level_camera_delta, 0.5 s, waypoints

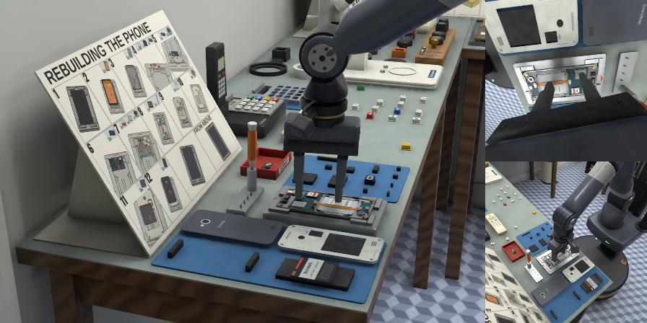R 111 497 1038, -2 100 0, -99 -2 16, 50. Base. Camera 537, -1 39 92, 100 2 0

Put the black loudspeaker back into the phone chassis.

R563490572499514498494 B500500500
